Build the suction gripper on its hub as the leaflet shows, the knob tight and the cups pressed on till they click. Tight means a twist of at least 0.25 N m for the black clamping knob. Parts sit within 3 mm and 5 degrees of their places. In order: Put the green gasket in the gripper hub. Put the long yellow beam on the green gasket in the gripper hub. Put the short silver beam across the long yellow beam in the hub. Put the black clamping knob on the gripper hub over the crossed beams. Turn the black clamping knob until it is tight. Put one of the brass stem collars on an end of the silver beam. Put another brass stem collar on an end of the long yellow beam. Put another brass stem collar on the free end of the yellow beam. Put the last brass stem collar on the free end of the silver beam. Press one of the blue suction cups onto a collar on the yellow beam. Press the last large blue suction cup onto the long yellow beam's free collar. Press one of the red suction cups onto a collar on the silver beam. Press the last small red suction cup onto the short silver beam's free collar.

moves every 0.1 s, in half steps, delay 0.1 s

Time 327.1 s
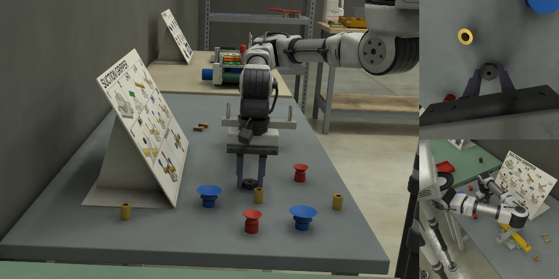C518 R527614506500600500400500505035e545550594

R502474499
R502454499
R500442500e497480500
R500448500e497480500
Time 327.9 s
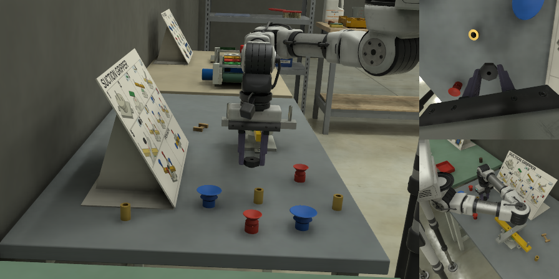C518 R527601506500600500400500505035e544544594

R500500500
R500500503500498500500
R497496512500494500500
R495494527500490500500
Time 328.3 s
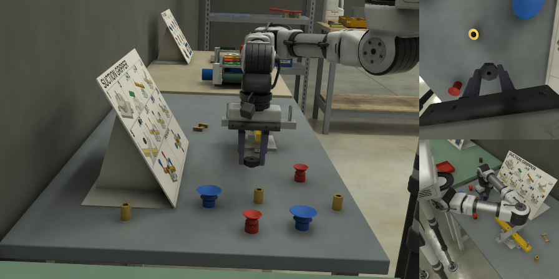C518 R527601506500600500400500504035e544544594

R493490549500480500500
R490484569500470500500
R487480581500464500500
R487480587500462500500
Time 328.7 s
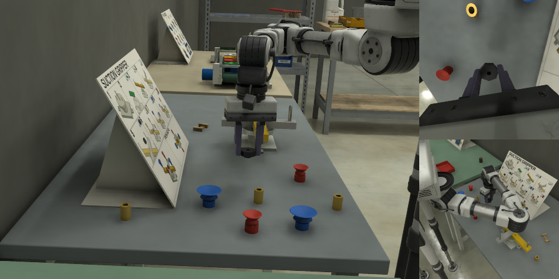C518 R525598517500600500401500487035e553542601

R486480590500462500500
R486478590501462502500e583494534
R492478587501460502500e581496528
R498478585502460499500e575494525
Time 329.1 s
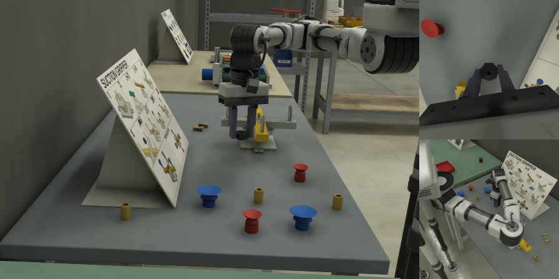C518 R523593536499600500408499460035e571540610

R505480588502460499500
R511482585500462500500
R520482584500462500500
R529482582502460499500
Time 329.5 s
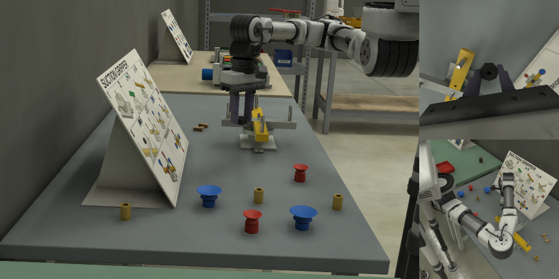C518 R524590552499600499421499439035e589539615

R535480580502460499500
R538480577500462500500
R539482576500462500500
R539486576502462499500e585472492
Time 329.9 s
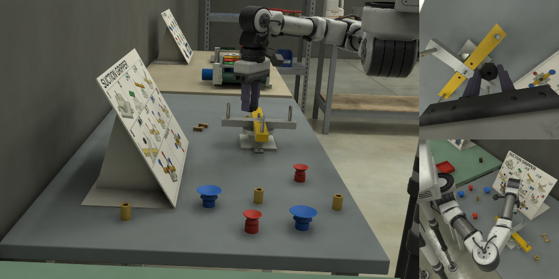C518 R530586569499600499441499419035e607539616

R534498570502464499500e575468489
R531510559503470500500
R519524534500482500500
R506526513
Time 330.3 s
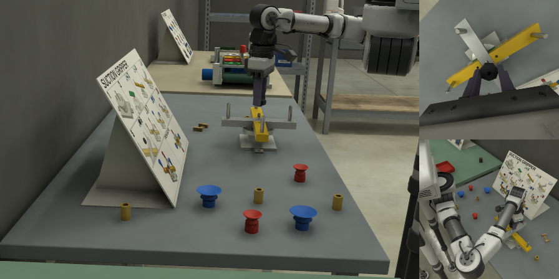C518 R538586584499600500465500406035e623536613

R498520501500498500500
R499508498
hold
hold
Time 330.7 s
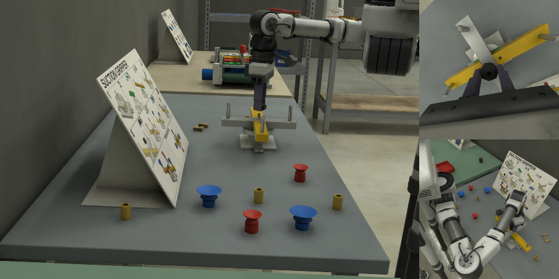C518 R539589585499600500467500406035e624538613

R499504498
R497508500
R499510498
R500508500
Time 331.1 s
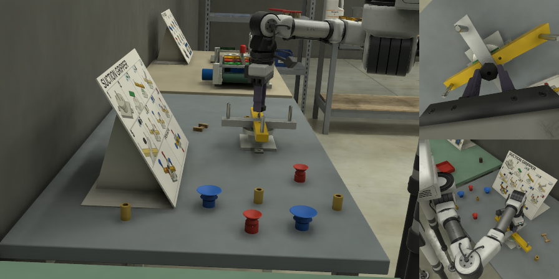C518 R538590585500600500467500406035e624539613

R500508500
R500508500
R500512500
R500516497
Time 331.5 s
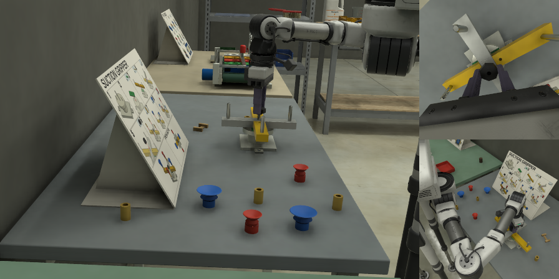C518 R538592585500600500467500406035e624540613

R502514499
R500512500
hold
hold
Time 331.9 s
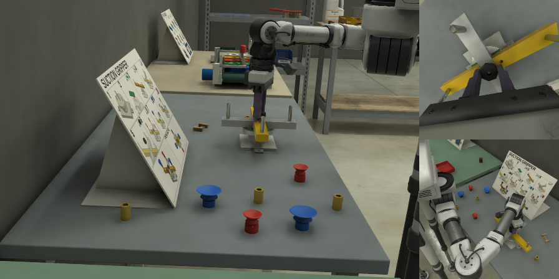C518 R539594585500600500467500406034e624541613

R499504498500544500500
R499504498500586500500
R500504500500606500500
R500504500500608500500e500508500
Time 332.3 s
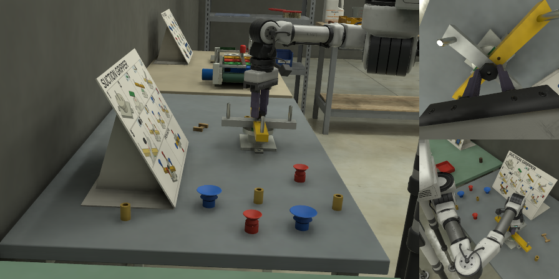C518 R539594585500600500433500426034e624540613

R500504500500610500500
R499504498500610500500
R499504498500608500500
R499504498500608500500e500508500
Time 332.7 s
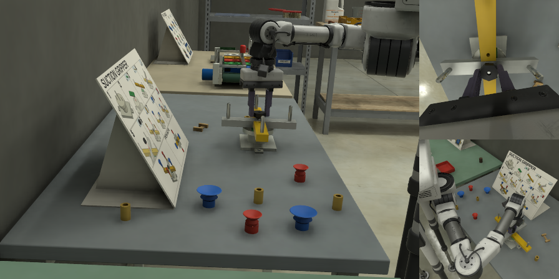C518 R539594585500600500400500495034e624541613

R499504498500608500500
R499504498500610500500
R499504498500610500500
R497504500500608500500
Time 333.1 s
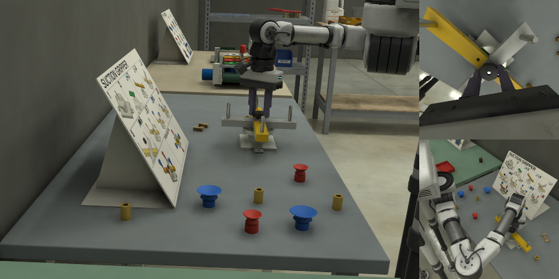C518 R539594585500600500419500559034e624541613

R497504500501608502500
R497504500501610502500
R497504500500610500500e497508500
R497504500500608500500
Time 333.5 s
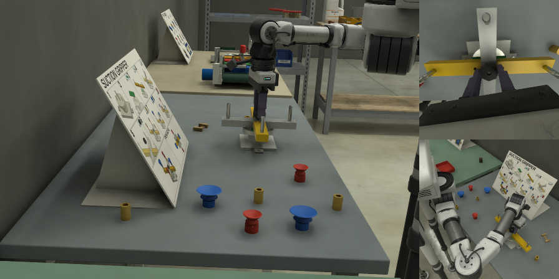C518 R539595585500600500494500600034e624541613

R497504500501608502500
R497502500501608502500
R497502500500610500500
R497502500500610500500
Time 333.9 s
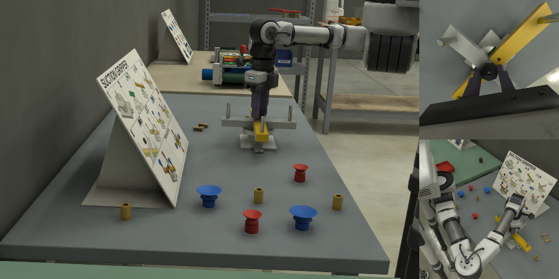C518 R539595585500600500558500582034e624541613

R497502500500608500500
R497504500500608500500e501508502
R497502500500610500500
R497502500500610500500
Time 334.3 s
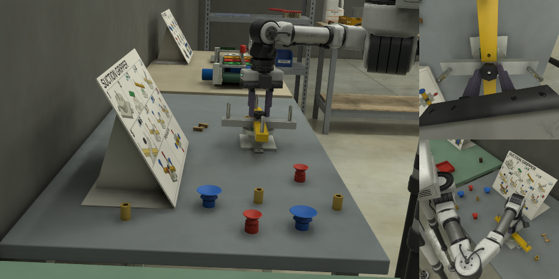C518 R539595585500600500600500508034e624541613

R497502500500608500500e497504500
R497502500500602500500
R497502500500566500500
R497502500500526500500
